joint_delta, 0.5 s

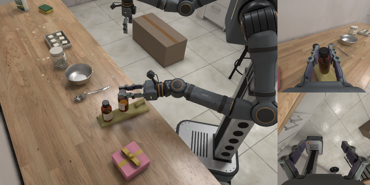R joints 50 0 53 0 -103 0, 641 -215 1015, 0 0 -100, 0 -100 0, 106. L joints -27 32 120 -41 -26 71, 521 339 1058, 97 16 -17, 16 -99 0, 28. Torso joints 844. Camera 323 967 1768, 14 -66 -73, -98 -22 1

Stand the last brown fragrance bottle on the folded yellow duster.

L511455441439564526490
